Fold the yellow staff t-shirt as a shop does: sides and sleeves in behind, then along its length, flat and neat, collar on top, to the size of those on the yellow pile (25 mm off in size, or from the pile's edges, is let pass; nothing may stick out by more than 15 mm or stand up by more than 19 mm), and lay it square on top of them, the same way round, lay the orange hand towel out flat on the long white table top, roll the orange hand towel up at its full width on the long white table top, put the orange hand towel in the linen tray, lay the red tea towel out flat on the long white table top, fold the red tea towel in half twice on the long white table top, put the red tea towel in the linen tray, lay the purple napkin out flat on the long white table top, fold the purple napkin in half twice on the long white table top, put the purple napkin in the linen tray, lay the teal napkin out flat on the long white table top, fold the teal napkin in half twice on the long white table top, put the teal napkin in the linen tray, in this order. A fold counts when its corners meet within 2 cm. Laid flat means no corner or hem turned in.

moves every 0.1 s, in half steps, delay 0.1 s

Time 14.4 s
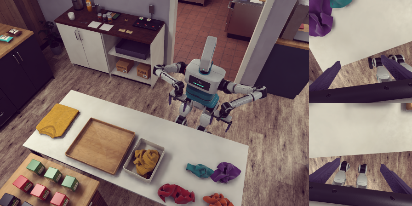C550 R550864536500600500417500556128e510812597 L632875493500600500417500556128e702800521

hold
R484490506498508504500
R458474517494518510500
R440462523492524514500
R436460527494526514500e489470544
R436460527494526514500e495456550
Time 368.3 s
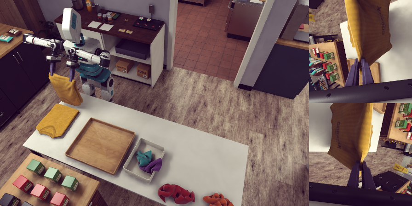C550 R266838610478579442472438427008e211784675 L316838592478579442529562573008e398789598

hold
hold
hold
hold
hold
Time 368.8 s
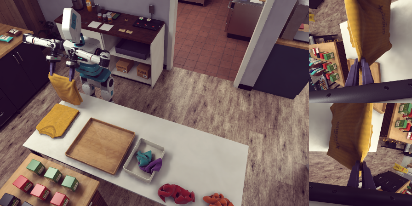C550 R266838610478579442472438427008e211784676 L315838592478579442529562573008e397789598

hold
hold
hold
hold
hold
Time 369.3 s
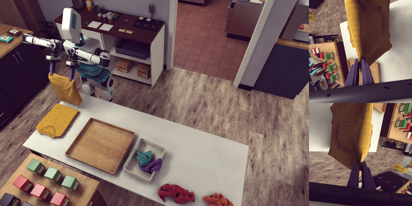C550 R265838610478579442472438427008e211784676 L315838592478579442529562573008e397789598

hold
hold
hold
hold
hold
hold
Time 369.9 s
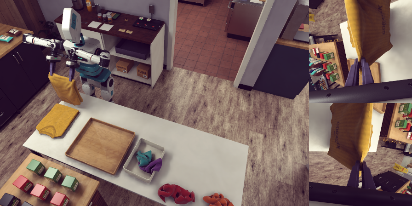C550 R265838610478579442472438427008e211784676 L315838592478579442529562573008e397789598

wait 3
R488498472496500502500 L488498472496500502500
R475496442492500504500 L475496444492500504500
R471498430490498504500 L471498432490500504500
R471496430488498504500 L473496432488498504500
R471492432486500504500 L473494436488498504500
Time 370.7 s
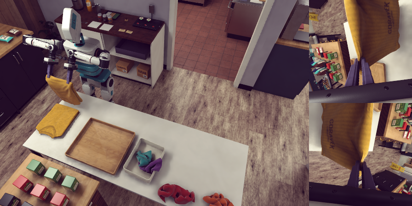C550 R260838598477575438474434430008e209788674 L310837581476575438527566570008e395792596

R473492432488500504500e500508492 L473494436488500506500
R473494432488498504500e500508492 L471494434488500506500e494508496
R473492434488498504500e500512490 L473494432488500506500e490506496
R471492434488500504500e500512486 L473492434488500504500
R473494434488500504500e502512484 L473494434488500504500
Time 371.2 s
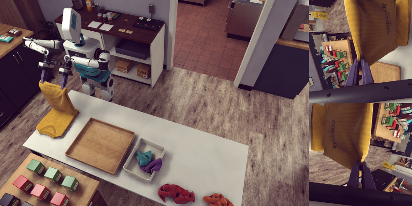C550 R252836580474568431476426437008e210791670 L302836563474567431524574563008e392795595

R475498432488498504500e504514484 L473496432488500506500
R475500428488498504500 L473498430490500506500
R473498428488498504500 L475498430490498504500
R475496428488498504500 L475498430488498504500
R475496428488498504500 L473498430488500504500
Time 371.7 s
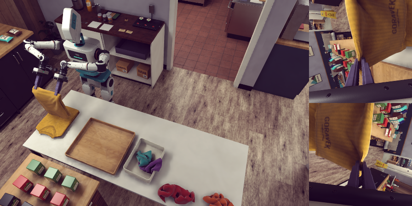C550 R245836561472560425480420444008e212796664 L295836544473560425521580556008e387799592

R475498426490500504500 L475498428490500504500
R475500426490500504500e518512474 L473498428490500504500e476512494
R475498428488498502500e518512474 L473498430490500504500e472510496
R475496428488498502500e518516474 L473496430488500504500e470514497
R475498430488498504500 L475498432488500506500e468518495
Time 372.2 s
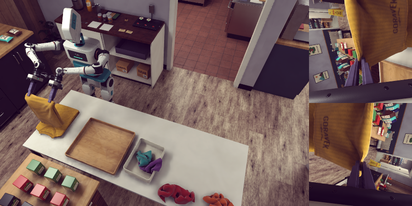C550 R237836540471552420483415451008e216800657 L288835524471552419518585549008e379803591

R479500438490498504500 L477500440490500504500
R481498448492500502500 L479500448492500504500
R483498452492500502500 L481502454494500504500
R485500452492500502500 L483500454494500502500
R483502452494500502500 L481502454494500502500
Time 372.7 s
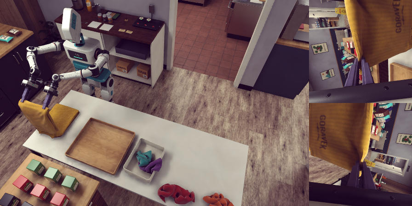C550 R231836525470546416485411457008e222805649 L282836509470545416515589543008e371807590

R481502452494500502500 L481502452494500504500
R483502454492500502500 L483500452492500504500
R485502456492500502500 L483500456
R487506466494500502500 L487506466494500502500
R492512476496500502500 L492512478
